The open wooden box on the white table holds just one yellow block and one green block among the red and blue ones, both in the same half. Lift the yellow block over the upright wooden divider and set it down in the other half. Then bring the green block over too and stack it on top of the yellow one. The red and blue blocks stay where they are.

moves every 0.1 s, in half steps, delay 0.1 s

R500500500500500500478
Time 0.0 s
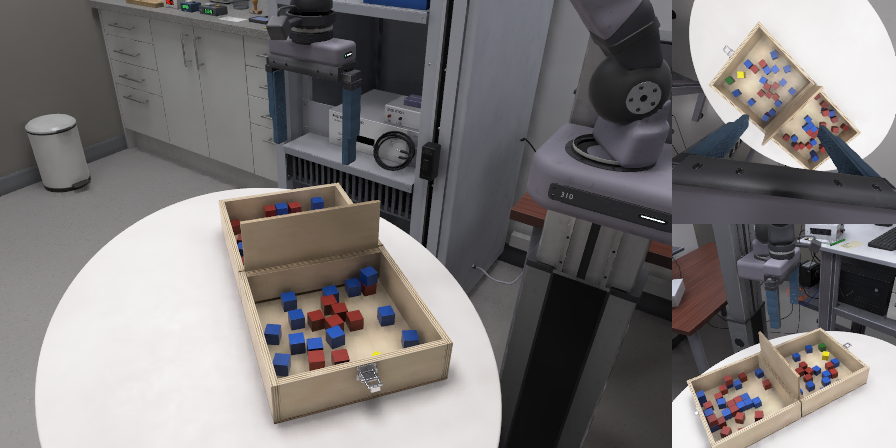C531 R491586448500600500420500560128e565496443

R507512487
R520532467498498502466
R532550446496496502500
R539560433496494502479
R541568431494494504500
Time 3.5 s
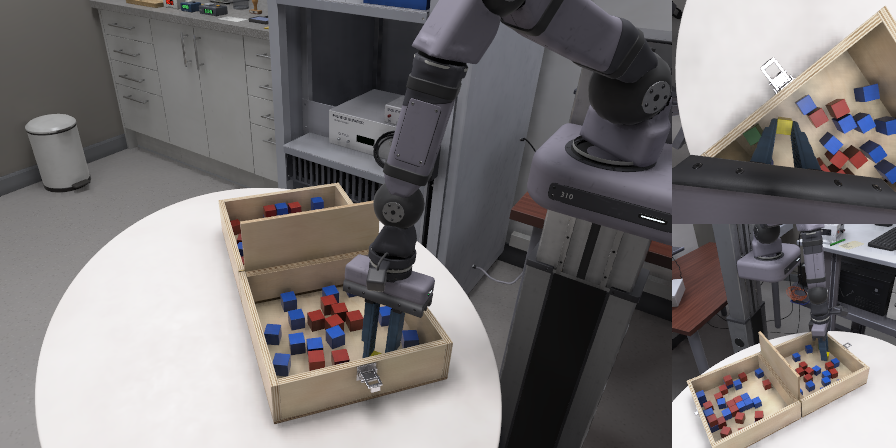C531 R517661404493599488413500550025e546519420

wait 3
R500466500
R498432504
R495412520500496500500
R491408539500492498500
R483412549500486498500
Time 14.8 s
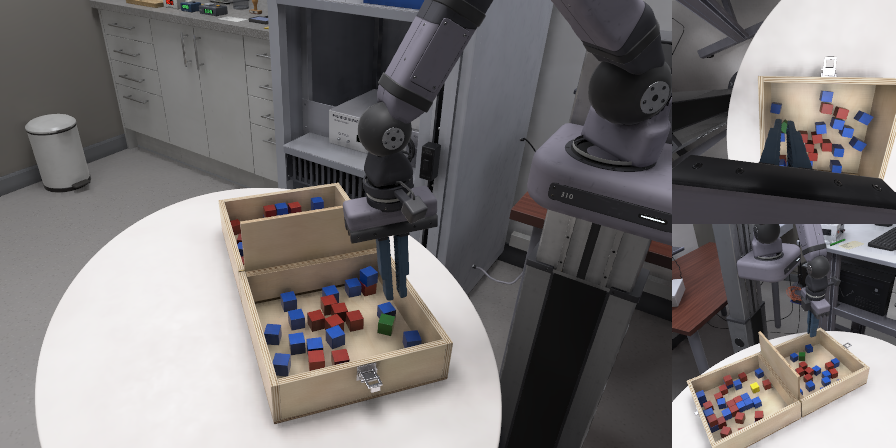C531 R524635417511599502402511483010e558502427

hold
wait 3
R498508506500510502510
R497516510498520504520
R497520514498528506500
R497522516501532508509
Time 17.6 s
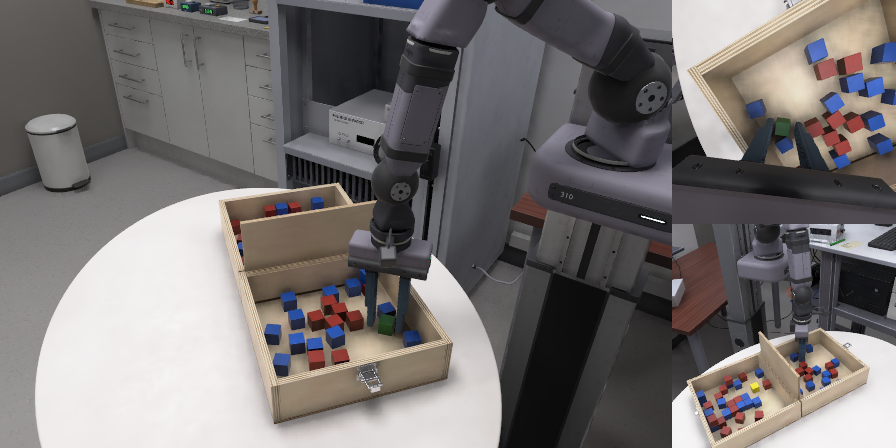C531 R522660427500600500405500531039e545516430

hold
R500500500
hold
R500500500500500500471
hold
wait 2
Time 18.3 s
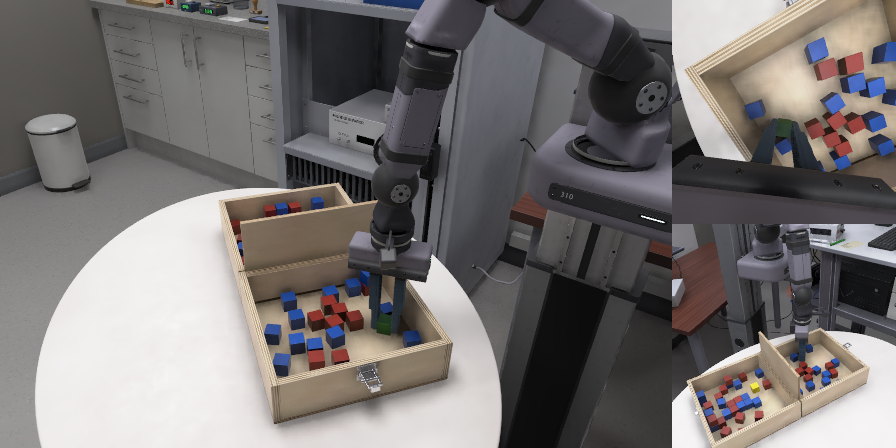C531 R522661427500600500405500531024e545517430

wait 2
R500468500
R500434502
R497410508500496500500
R491398515500492498500
R484400525500488498500
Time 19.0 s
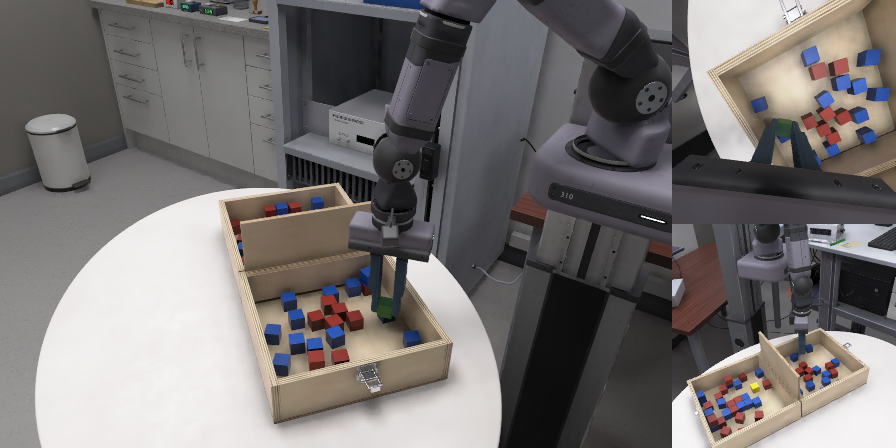C531 R522649427499600500405499530024e552507432

R482416529502486498500
R487452521502490500500
R494486506500496500500
R498500500
hold
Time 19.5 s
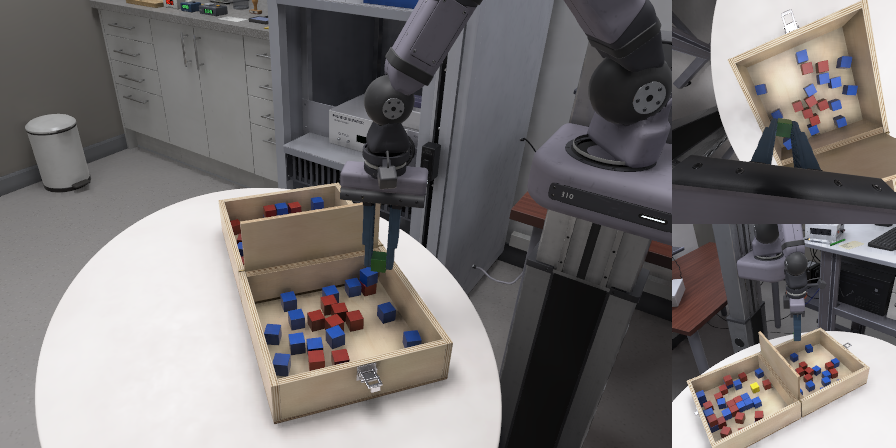C531 R518631432500600500402500522024e562497436

R500496504
R489470521500494500500
R479444540500486500500
R470430558500482500500
R465432567502480500500
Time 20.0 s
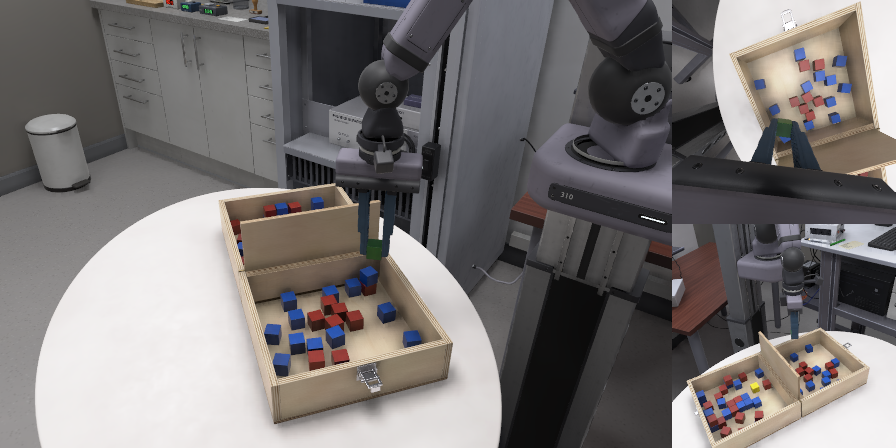C531 R516625437500600500401500517024e565495438

R459440573502480500500
R455452577502480500500
R452472586500480498500
R452492590500480500500
R454524583502480500500
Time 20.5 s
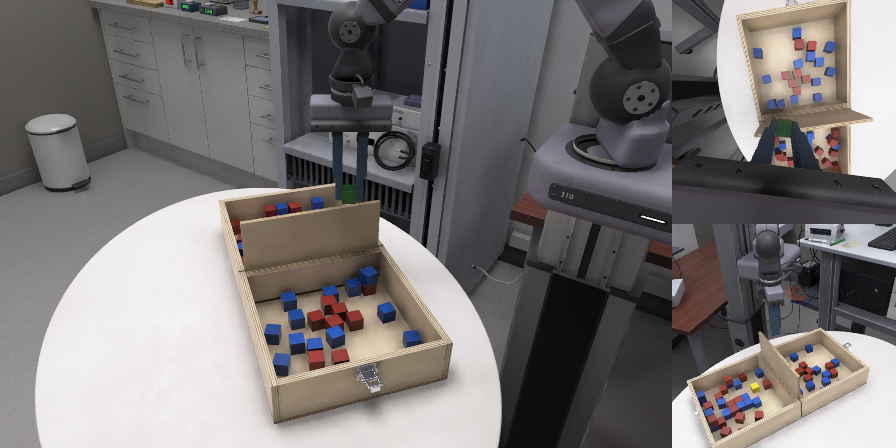C531 R505610457500600500400500498024e566495447

R459550573502480502500
R468576556502482502500
R477590544500482502500
R484598529500482502500
R489600517502484502500
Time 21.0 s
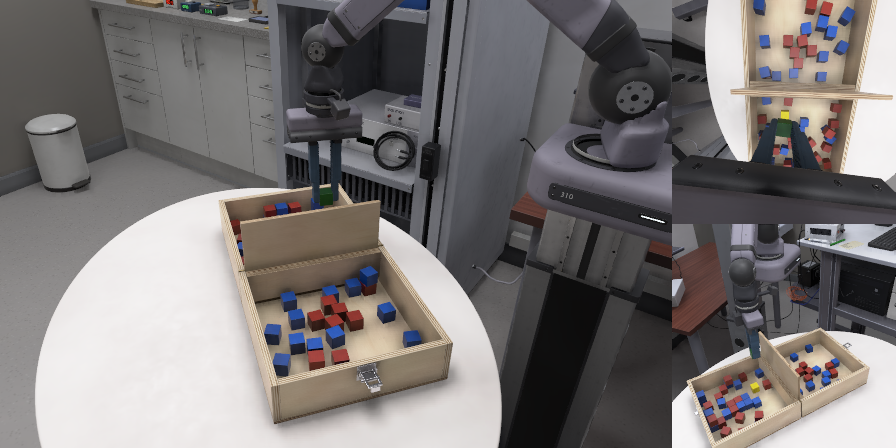C531 R495625475501600499402501479024e553508457

R495588508502488502500
R496572504
R498546502500498502500
R500526498
R500510498
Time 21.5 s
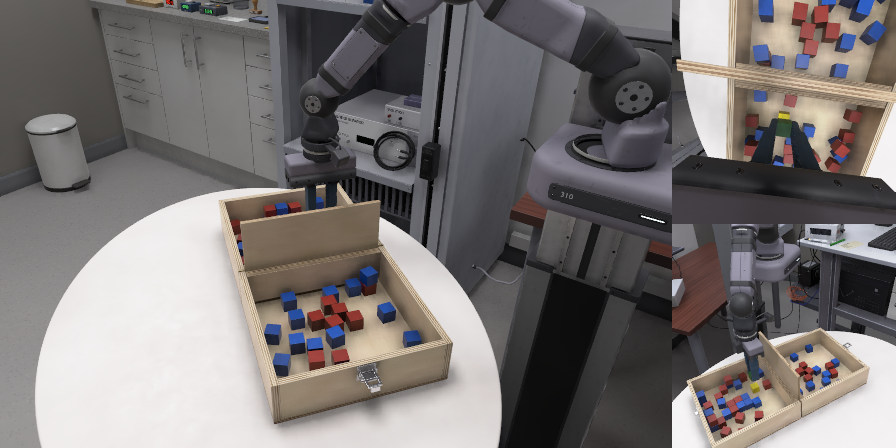C531 R494646478500600500404500471024e545521461

hold
hold
hold
R500510500
R500522500
R500530502
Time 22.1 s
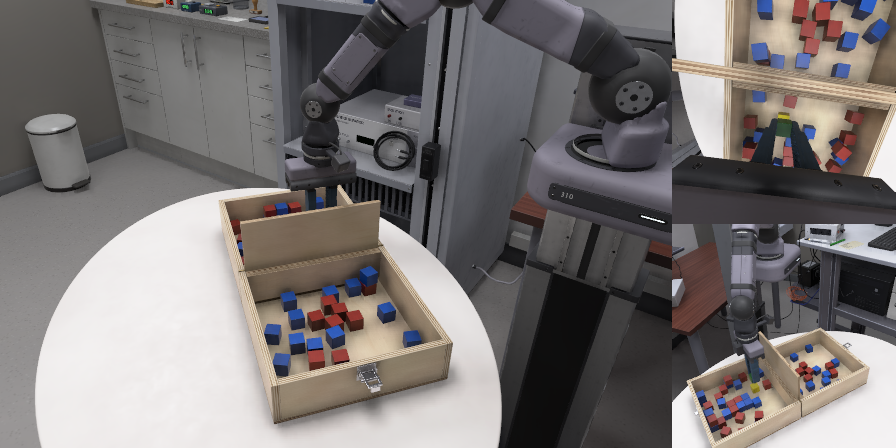C531 R494648478500600500404500470024e544523461

R500530502
R500522500
R500512500
hold
hold
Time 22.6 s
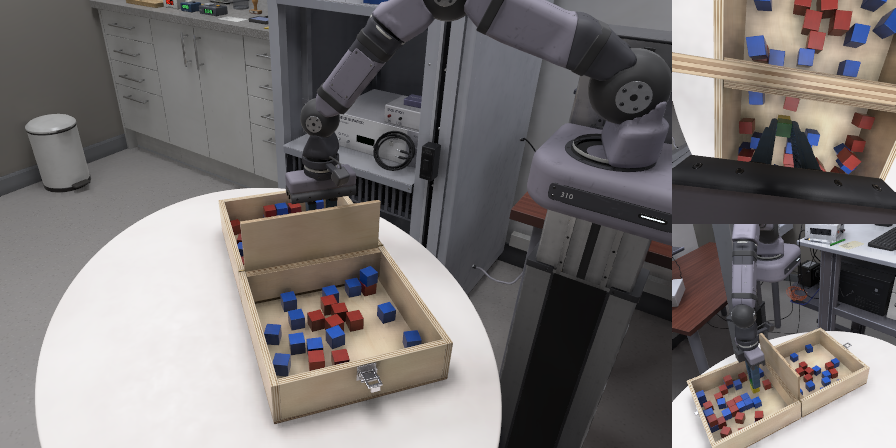C531 R494655478500600500404500471024e542527462

hold
R500500500500500500516
hold
hold
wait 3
R502478500
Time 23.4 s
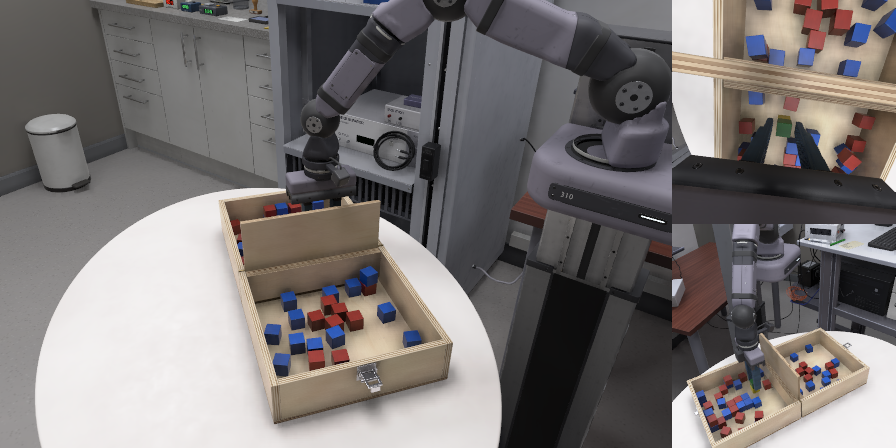C531 R494655478500600500404500470040e542527462

R502454500
R498432504
R497422508
R493418519
R494420524
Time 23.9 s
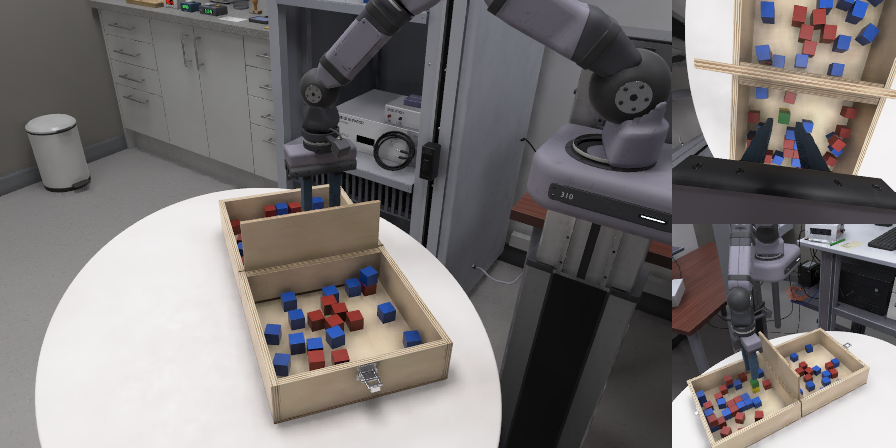C531 R493639480500600500404500470040e547518461

R494424524
R495436518
R497462510
hold
R500500500
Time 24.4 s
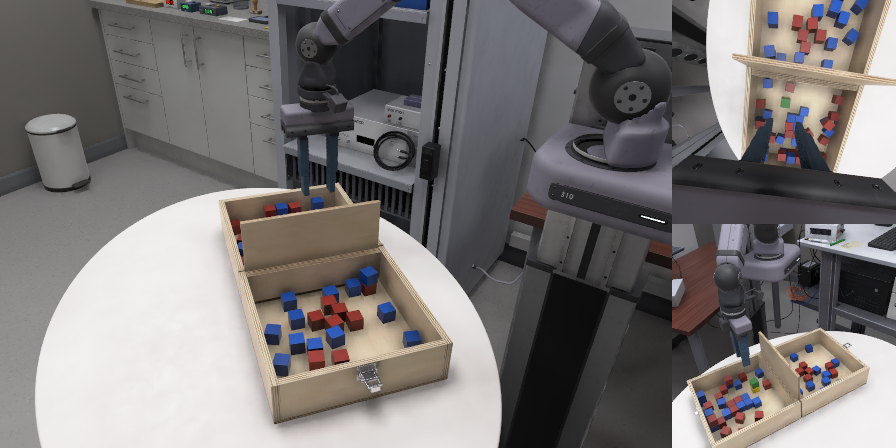C531 R492623484500600500404500470040e552511461

hold
hold
hold
hold
hold
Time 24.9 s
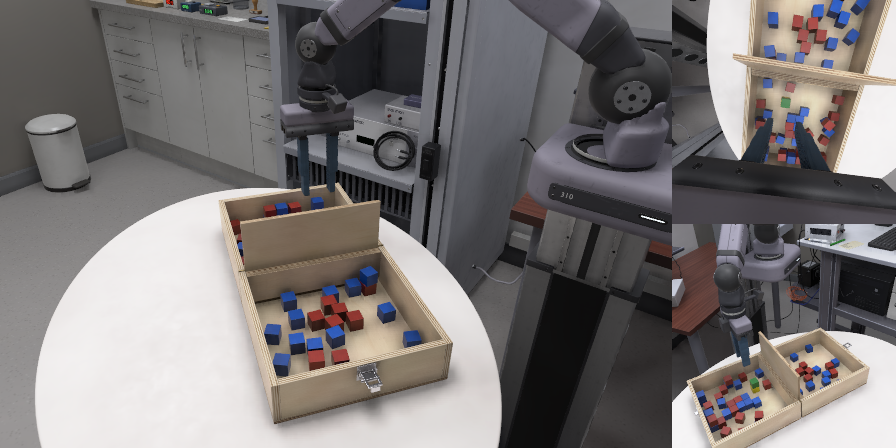C531 R492624484500600500404500470040e552511461

hold
hold
hold
hold
hold
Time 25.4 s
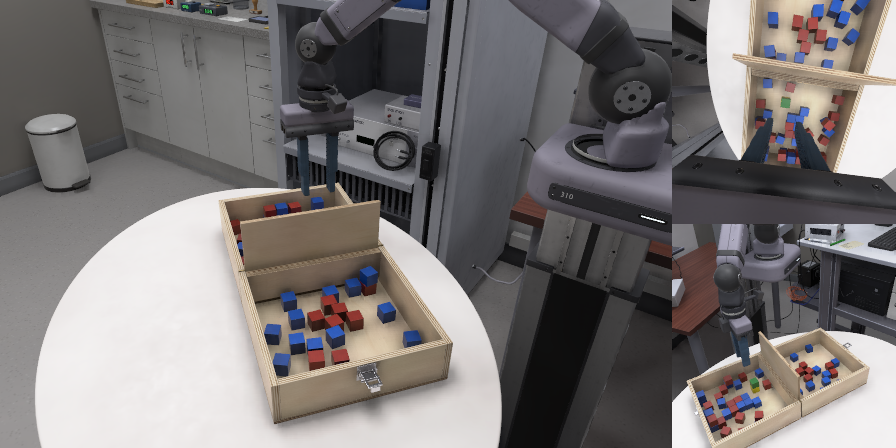C531 R492624484500600500404500470040e552511461

done
